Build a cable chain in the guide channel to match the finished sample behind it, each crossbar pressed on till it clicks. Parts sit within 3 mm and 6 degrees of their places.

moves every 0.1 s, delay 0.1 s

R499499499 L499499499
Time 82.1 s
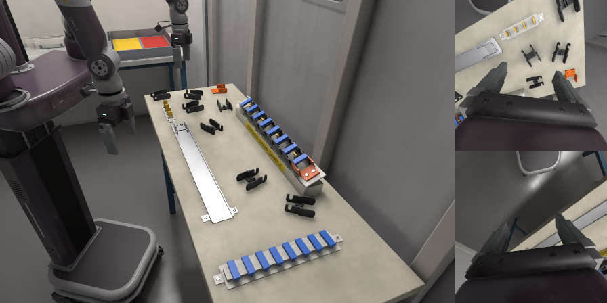C535 R422619426500600500521500598094e396497425 L449608561500600500521500598094e411497538

B502500504
B509499514
B518497527
B526496541
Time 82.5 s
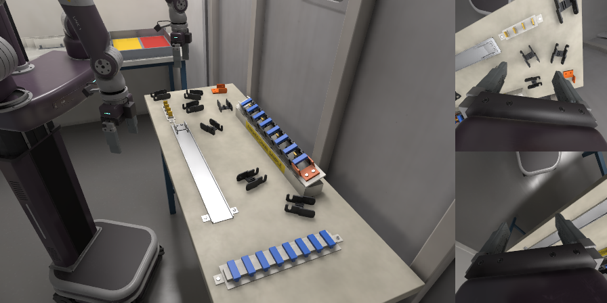C535 R425619428500600500518500598094e399497425 L448608563500600500518500598094e412497539

L503500498 B533496552
R502501499 B539495562
B543495569
B546495573
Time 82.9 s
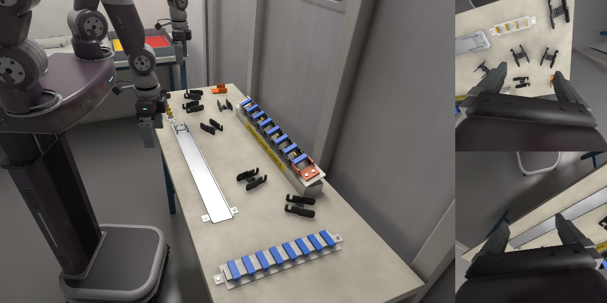C535 R446619436500600500502500600094e418497429 L447608574500600500502500600094e414497543

B547495575
B546495573
B543495568
B539495562
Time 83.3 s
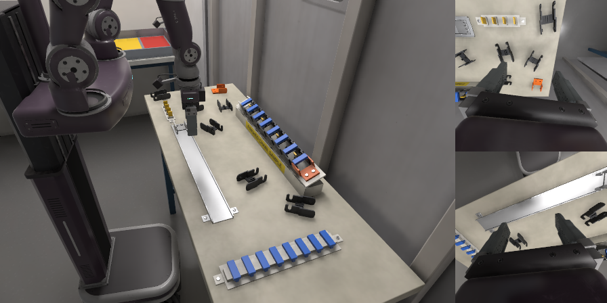C535 R472619454500600500480500598094e445497440 L442608588500600500480500598094e416497551

B534496553
B526497542
B518497529
B509498515
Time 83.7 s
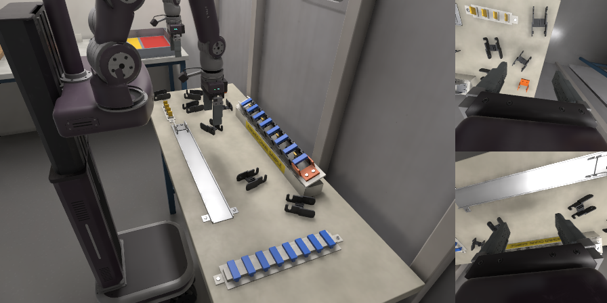C535 R486619468500600500465500594094e463497452 L437608596500600500465500594094e416497556

hold
hold
hold
hold
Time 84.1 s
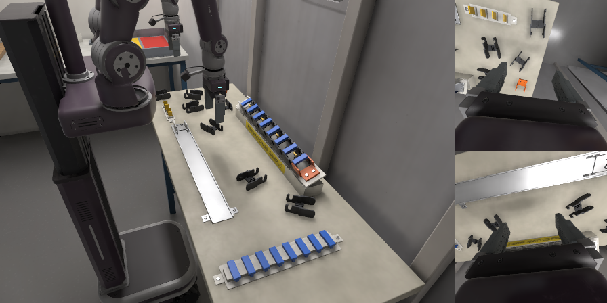C535 R486619470500600500464500593094e466497454 L435608597500600500464500593094e416497557

hold
hold
hold
hold
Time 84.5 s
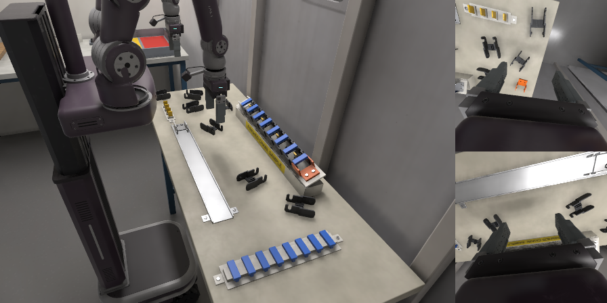C535 R487619470500600500464500593094e466497454 L436608597500600500464500593094e416497557

R509504489500502500471 L497508498500500500482
R521511480500505500500 L496520498500499500500
R534517471500508500500 L495535497501498500500
R543520463500510499500 L492547496501498500500
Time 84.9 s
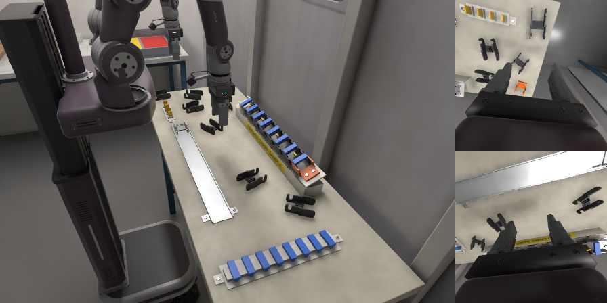C535 R493622464500600500469500595065e470499453 L434614597500600500463500593076e417499560

R548520458500512499500 L489553496500498500500
R549518456500512499500 L486554496501497499500
R549516454499512499500 L480550494501495499500
R549515452499512499500 L475544491501494500500
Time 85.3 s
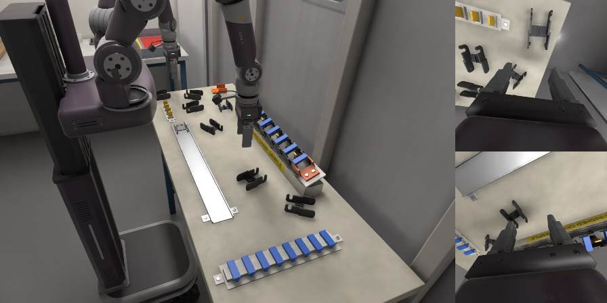C535 R514631447499600501485499599065e485508442 L429638596500600499459501591076e420513571

R549514452499512499500 L471529490501494500500
R550513452499512499500 L470515490501494500500
R550512453499512499500 L479511493501495500500
R550511453499513499500 L491511496
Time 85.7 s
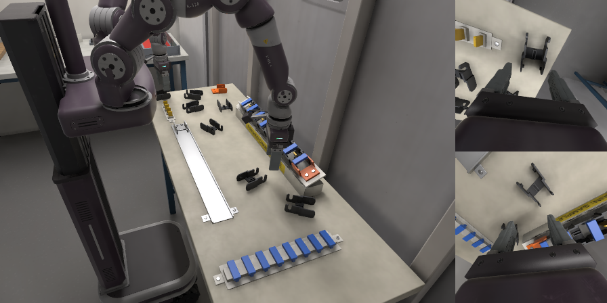C535 R537637424499600501506499600065e499523425 L417650592500600500450500587076e413524579

R551507454499513499500 L498507499
R550503456499512499500 L499502499
R539507464499509498500
R525514475499506498500
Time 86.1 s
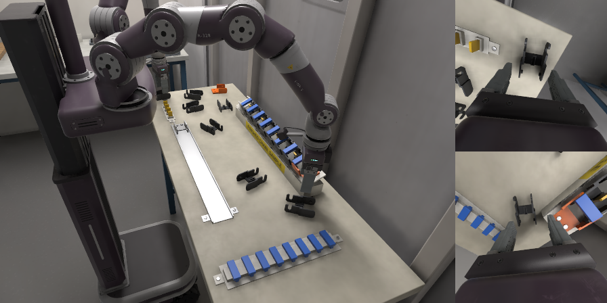C535 R556640408499600501521500598065e504535417 L417652592500600500450500587076e413526579

R513519487
R504519496
R500512500
hold
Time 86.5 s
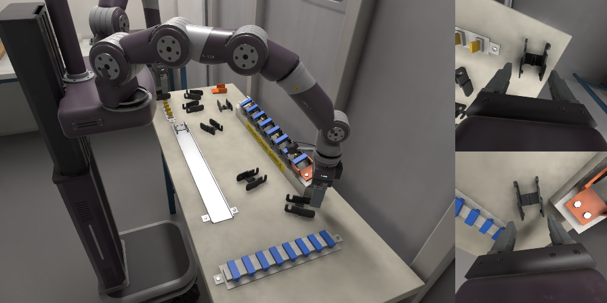C535 R561648403499600500525500597065e507547413 L417652592500600500450500587076e413526579

R499499500
R499499500500501500500
hold
hold
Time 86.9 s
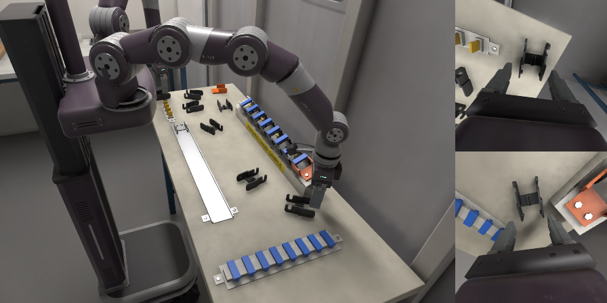C535 R561648403500600500526500597065e507548413 L417652592500600500450500587076e413526579

hold
hold
R498498499 L499499500
L498499500
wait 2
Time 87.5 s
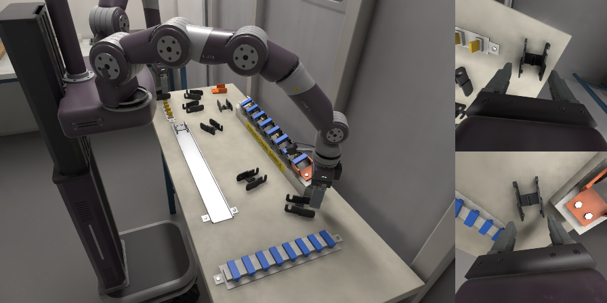C535 R561648403500600500526500597065e507547413 L416652592500600500450500587076e413526579

R499499500
hold
L499502500
L499506500
L499510501
L498512500
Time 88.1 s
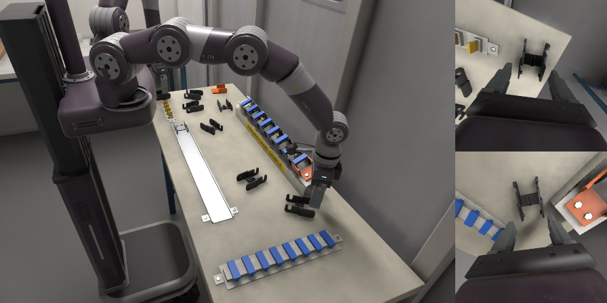C535 R561648403500600500526500597065e507547413 L416653592500600500450500587076e413527580

L498511500
L499508499
L499505499
hold
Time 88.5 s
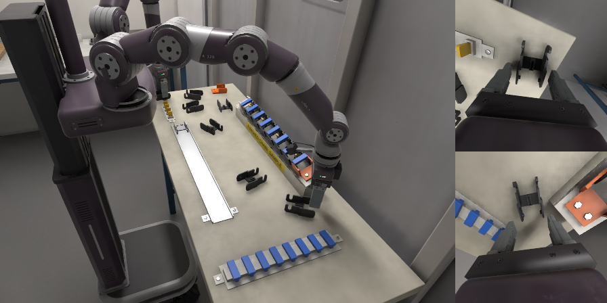C535 R561648403500600500526500597065e507547413 L416658592500600500450500587076e413532582

L499501500500499500460
L499500500500499500460
L499500500500500500460
L499499500500500500490
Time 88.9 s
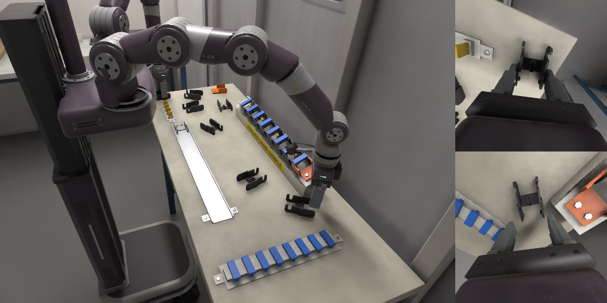C535 R561648403500600500526500597065e507547413 L416659592500600500449500586055e413533582

L500493499500500500490
L500481497500500500490
L505470488500495500500
L512463473500488500500
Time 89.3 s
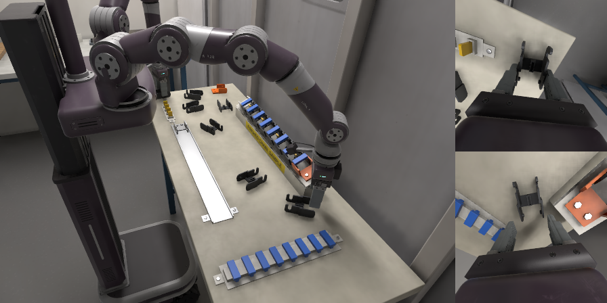C535 R561648403500600500526500597065e507547413 L416655592500600500449500586054e413529581

L520467458500481500500
L526481446499476500500
L528493441499473500500
L528498441499472499500
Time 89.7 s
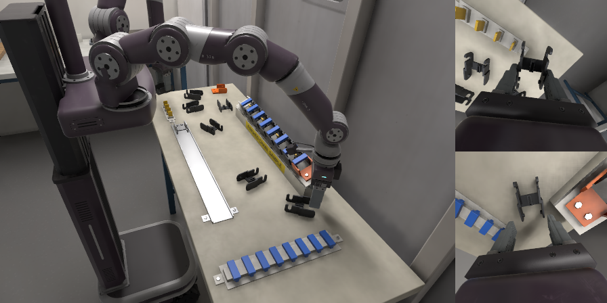C535 R561648403500600500526500597065e507547413 L424643575500600501429499570054e422516569

L527499440498471499500
L527498439498471499500
L527497438499472498500
L526499437498472498500
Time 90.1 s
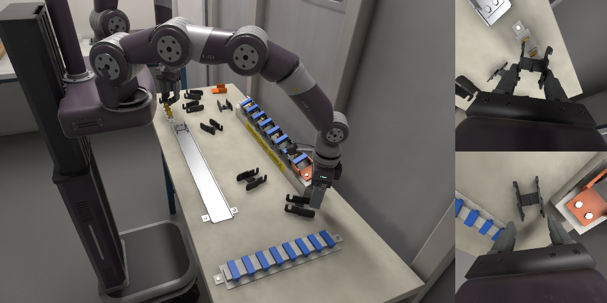C535 R561648403500600500526500597065e507547413 L436643549499600502406498534054e432516544

L525499437498471498500
L523499437498471498500
L520501440497474499500
L516504447497477499500
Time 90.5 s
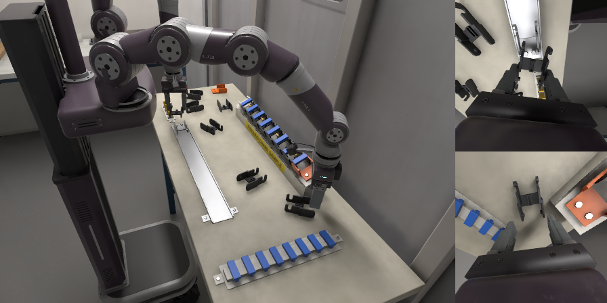C535 R561648403500600500526500597065e507547413 L446643522500600503400500491054e439516520

L512508461498482499500
L508511477498490499500
L504510490499495499500
hold
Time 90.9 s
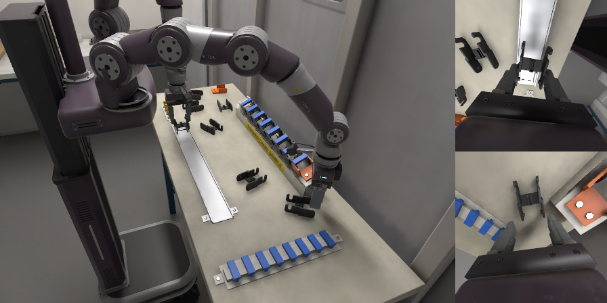C535 R561648402500600500526500597065e507547413 L452647504500600501406500466054e443520506

hold
L499499500499500500500
hold
hold
